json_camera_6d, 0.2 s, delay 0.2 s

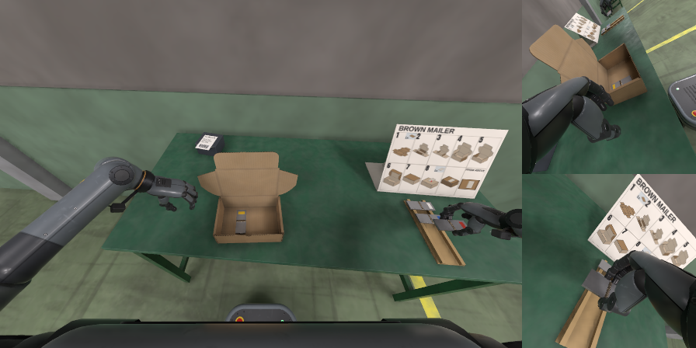R 644 171 587, 1 66 75, 7 -75 66, 34, tips 16 21 124, 26 72 125, 6 72 124, -14 43 56. L -270 111 598, 0 66 75, -96 21 -18, 40, tips 16 -18 124, 26 -75 125, 6 -75 124, -15 -75 121. Base. Head 0 49. Camera 667, 0 -66 -75
{"right": {"position": [0.644, 0.171, 0.587], "rotation": [-0.997, -0.050, 0.051, 0.072, -0.751, 0.656], "gripper": 0.034, "thumb": [0.016, 0.021, 0.124], "index": [0.026, 0.072, 0.125], "middle": [0.006, 0.072, 0.124], "ring": [-0.014, 0.043, 0.056]}, "left": {"position": [-0.270, 0.111, 0.598], "rotation": [0.280, 0.720, -0.635, -0.960, 0.210, -0.185], "gripper": 0.040, "thumb": [0.016, -0.018, 0.124], "index": [0.026, -0.075, 0.125], "middle": [0.006, -0.075, 0.124], "ring": [-0.015, -0.075, 0.121]}, "base": [0.000, 0.000, 0.000], "head": [-0.002, 0.852]}

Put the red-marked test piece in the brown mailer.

{"right": {"position": [0.564, 0.157, 0.580], "rotation": [-0.997, 0.056, -0.050, -0.075, -0.752, 0.655], "gripper": 0.020, "thumb": [0.019, 0.044, 0.117], "index": [0.025, 0.060, 0.122], "middle": [0.006, 0.061, 0.121], "ring": [-0.013, 0.043, 0.056]}, "left": {"position": [-0.270, 0.111, 0.598], "rotation": [0.280, 0.721, -0.635, -0.960, 0.210, -0.184], "gripper": 0.041, "thumb": [0.017, -0.018, 0.124], "index": [0.026, -0.075, 0.125], "middle": [0.006, -0.076, 0.125], "ring": [-0.015, -0.075, 0.121]}, "base": [0.000, 0.000, 0.000], "head": [-0.005, 0.854]}
